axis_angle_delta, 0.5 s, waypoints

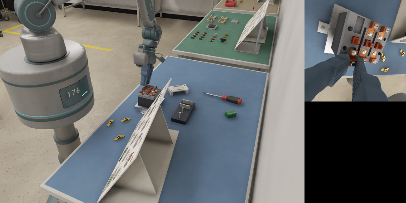R 268 331 106, 8 -44 -89, 13 -88 45, 12. Base. Camera 884 -535 732, -45 69 -57, 84 54 -2

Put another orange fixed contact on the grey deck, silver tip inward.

position: 0.0 -0.1 -1.0; gripper: 0.9
base: 0.0 0.0 0.0
